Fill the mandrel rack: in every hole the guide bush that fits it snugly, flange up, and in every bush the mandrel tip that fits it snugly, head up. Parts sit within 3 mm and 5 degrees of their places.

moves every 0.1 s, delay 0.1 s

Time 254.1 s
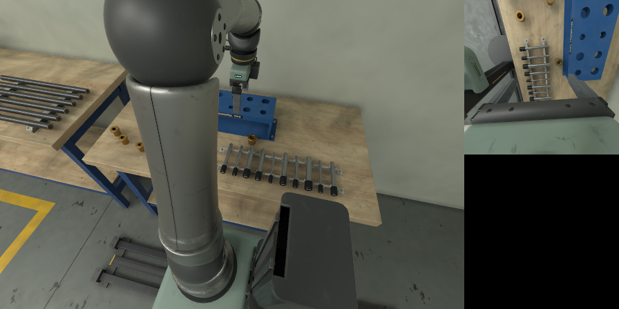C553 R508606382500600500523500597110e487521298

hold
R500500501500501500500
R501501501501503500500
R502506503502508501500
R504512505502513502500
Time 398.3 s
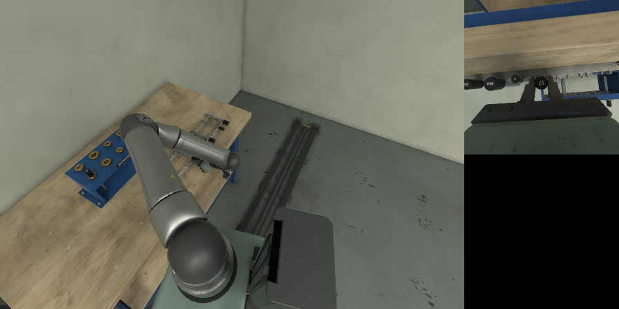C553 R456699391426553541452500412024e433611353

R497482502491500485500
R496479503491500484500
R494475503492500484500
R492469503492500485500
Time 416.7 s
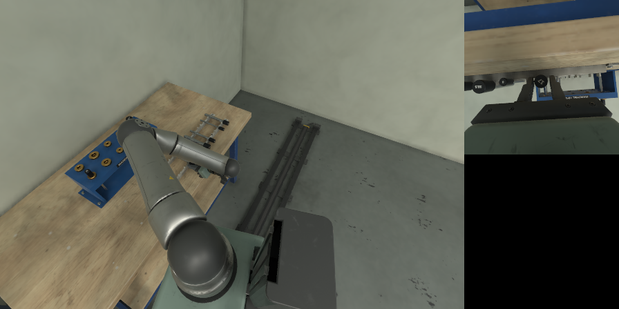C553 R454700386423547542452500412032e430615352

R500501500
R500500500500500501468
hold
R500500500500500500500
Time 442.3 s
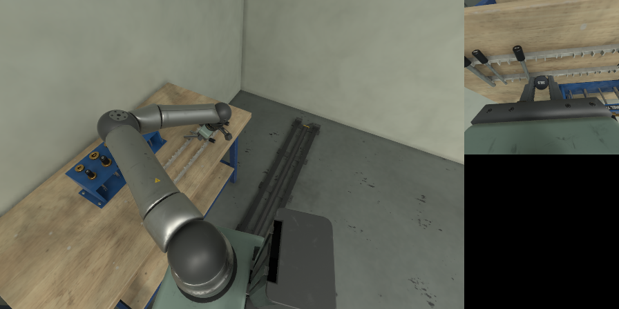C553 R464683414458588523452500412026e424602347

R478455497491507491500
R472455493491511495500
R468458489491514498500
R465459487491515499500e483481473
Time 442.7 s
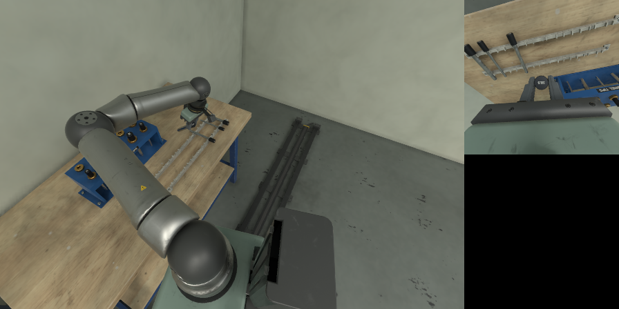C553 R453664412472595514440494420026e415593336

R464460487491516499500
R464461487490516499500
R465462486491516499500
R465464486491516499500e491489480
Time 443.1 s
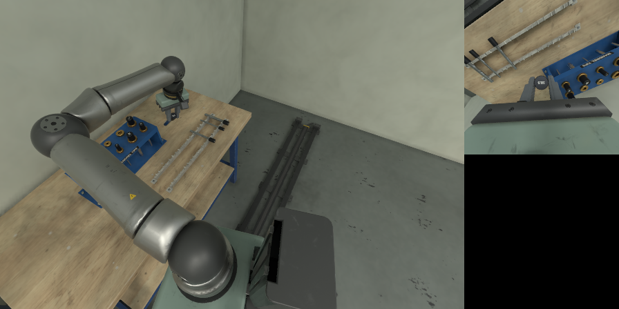C553 R438647406477597506422486439026e408585324

R464466486491516499500
R465470487490516499500
R465474487490516499500
R465481487491516499500
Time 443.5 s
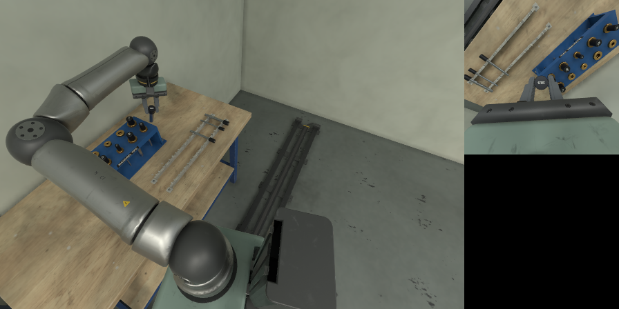C553 R422633400481598497410481462026e405580316

R464487486491516499500e499488487
R464491486491517498500e502485490
R464492487491517499500e503485492
R464495486491516499500e503487494
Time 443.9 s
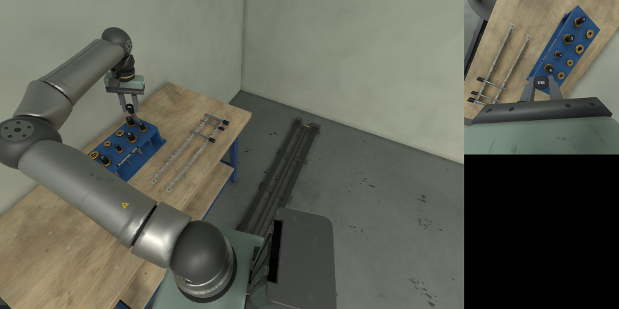C553 R406628393482598488403481489026e405576311

R464495486491516499500e504487496
R463496486491516499500e503492498
R464496486490516499500e503494500
R464497486490516499500e503495501
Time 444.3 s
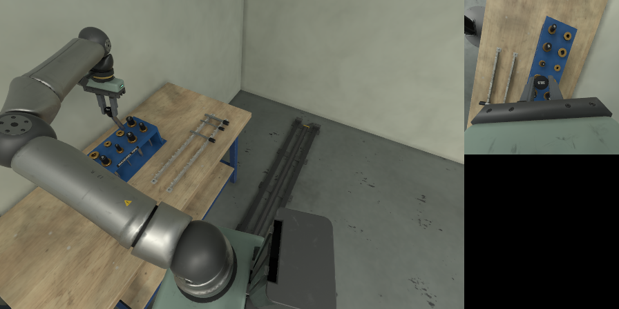C553 R390627387480596478403483515026e406571309

R464498487491516499500e501499501
R464502487491516498500e498505501
R464506487491517498500
R463510486490517499500
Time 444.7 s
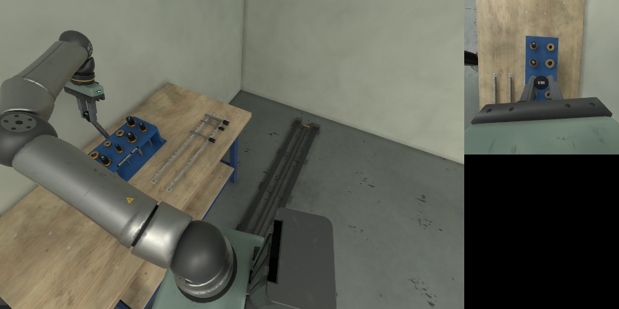C553 R374628381477592470409490541026e406572310

R465512487491516499500
R471513490492513499500
R479512492494509499500
R490512496497505499500
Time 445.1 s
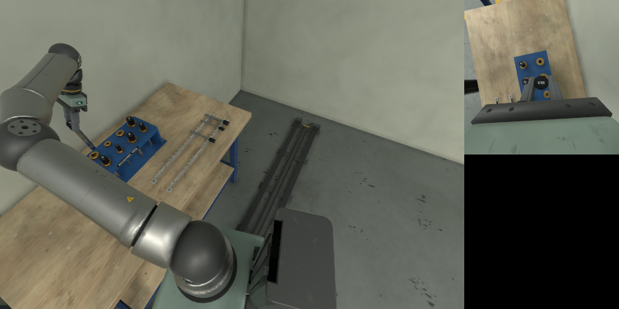C553 R360633376471589464420499560026e404576311

R497513499
R500508501
hold
hold
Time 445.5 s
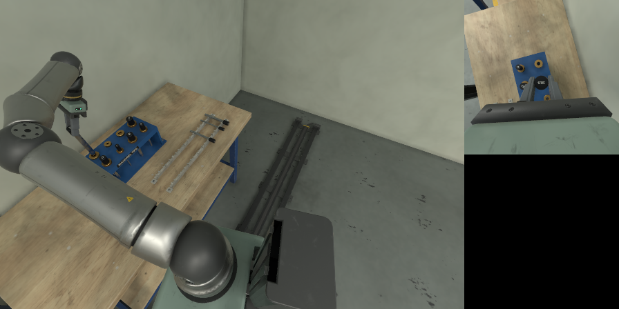C553 R358638375471588463422500562026e403579311

hold
R500502499
R500505498499500501500
R500507499
R501508500
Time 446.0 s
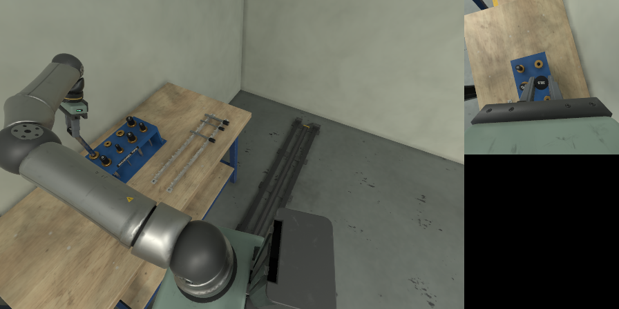C553 R358640375470588462422500562026e403579311

R501514500
R500521500
R500530500
R500537500e493522500
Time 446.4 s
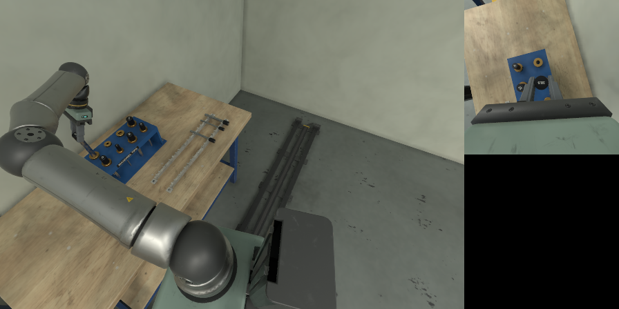C553 R358648375470588462422500562026e402582311

R500541500e494523501
R500539500
R501530500
R500520500
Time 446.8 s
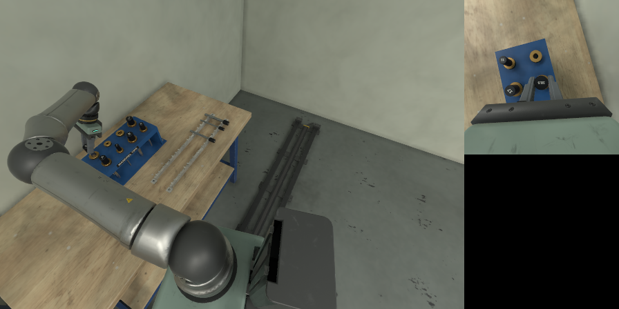C553 R358665375470588462422500562026e400591312

R500511500
R500505500
R501502500
hold
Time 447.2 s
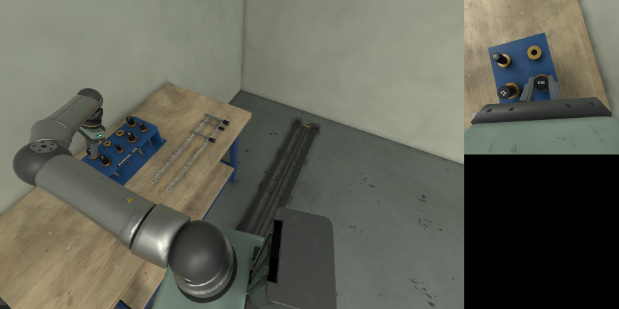C553 R358670375470588462422500562026e399594313

hold
R500501500500500500510
hold
hold
hold
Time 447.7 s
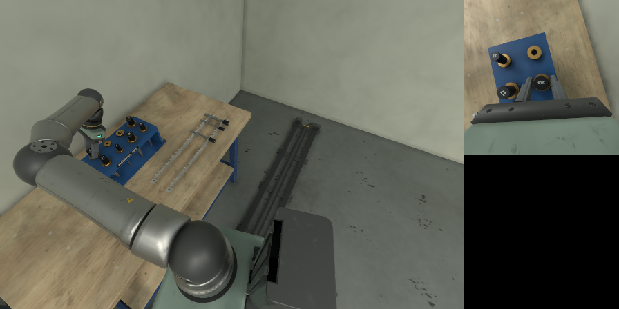C553 R358670375470588462422500562036e399594313

R500495500
R500488500
R502481500501500500494
R504477501502499500500
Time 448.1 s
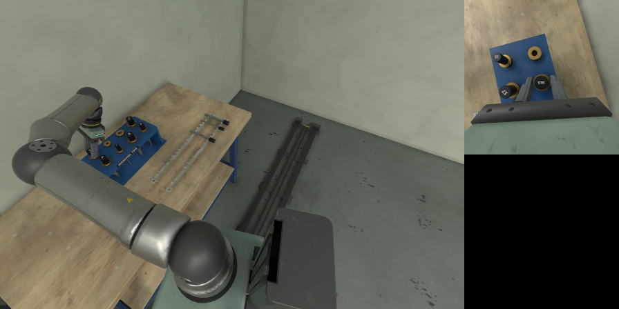C553 R358668375470588463422500562036e399593312

R510478504504497501500
R520484508508494501500
R528489511511491502500e498490489
R532491513513489502500
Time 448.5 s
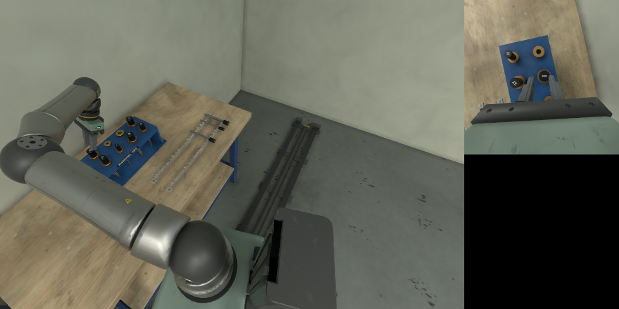C553 R363659377471590468419495558030e400586309

R534494515514489502500
R535496514515489503500
R535498514515489503500
R535500514514488502500
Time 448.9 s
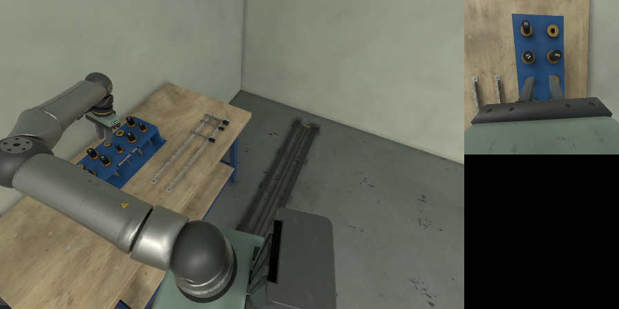C553 R378656383471594482411480542030e399582305

R535503515514489502500
R534505515515489502500e500498498
R534506514515489503500
R534509514514489503500
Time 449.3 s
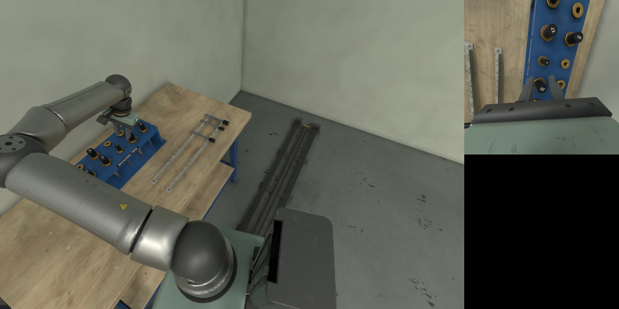C553 R393657389468595498407469520030e400579304

R535511514514489502500e502503508
R534512514515489502500e502505510
R533513514515489503500e504505514
R534515514514489503500e506506518
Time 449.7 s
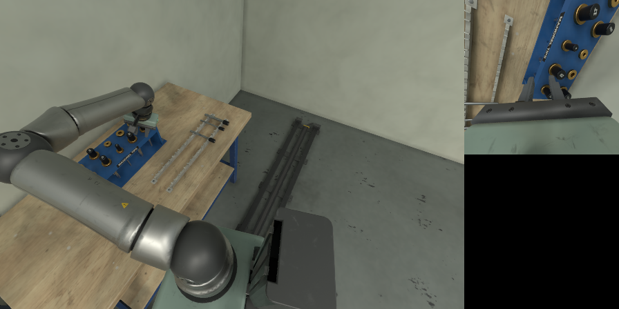C553 R408661396463592513407464497030e401580307

R533515514514489502500e507509521
R533515514515488502500e508511524
R534515514515488503500e510513527
R534515513514489503500e512516529
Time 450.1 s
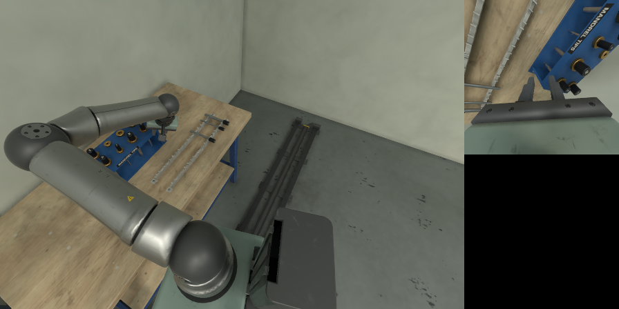C553 R423668402456586526411463473030e404583316

R533515513514489503500e514519531
R533515513515489503500
R534516513515489503500
R534515513515489503500
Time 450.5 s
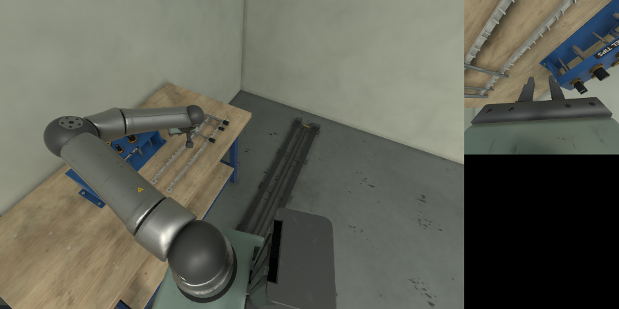C553 R438675408447577536419468451030e410591330

R533514513514489503500
R533514512514489503500
R533514512515489503500
R533514512515489503500
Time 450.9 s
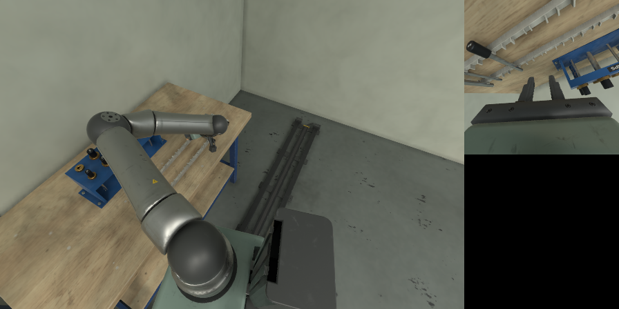C553 R453681414437566542431477432030e422602345

R533515512514489503500
R533515511514489503500e544523527
R530514510513490503500e547512524
R524512508510492502500e540504518
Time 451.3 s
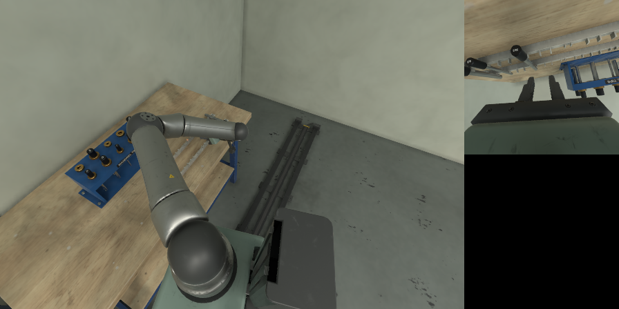C553 R467687419427553543445491417030e439613357

R516512505507495501500
R507513502e514509505
R502511501501499500500e507504502
Re503502501
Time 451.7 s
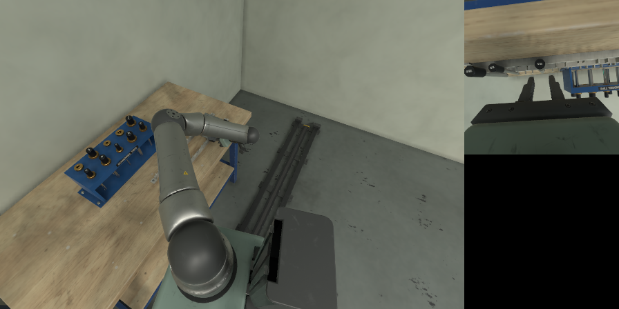C553 R475692421423547543452500412030e452615363

hold
hold
hold
R497505501500501500497
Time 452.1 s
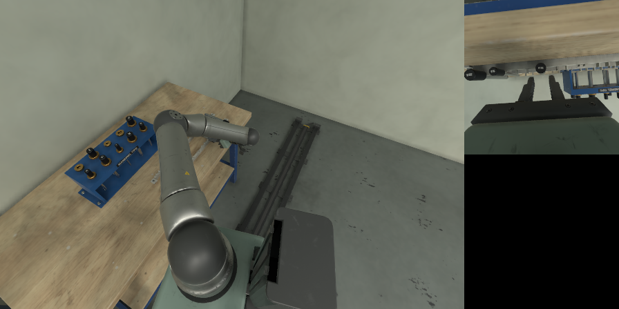C553 R475694422422547542452500412030e453616363

R495511501
R496514501
R499514501
R500510500
